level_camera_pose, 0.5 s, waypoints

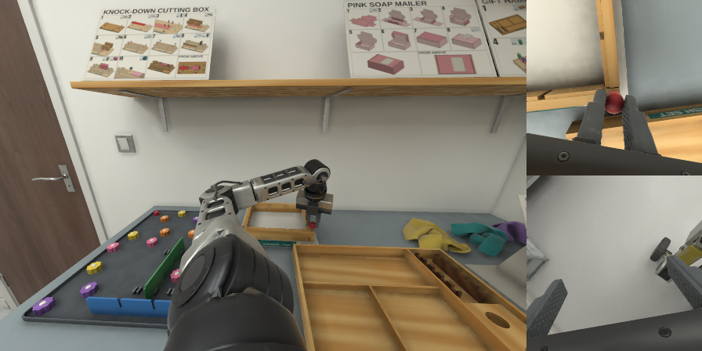R 279 197 -337, -26 88 -39, -84 0 55, 110. L 176 351 541, 9 97 22, 92 0 -38, 19. Base. Head 80 18. Camera 449, 0 31 95, 100 0 0
R570549166474588461416500555110 L544588385509597522592500462019 B500500500 E500500

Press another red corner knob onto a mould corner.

L544590386509597522592500462000
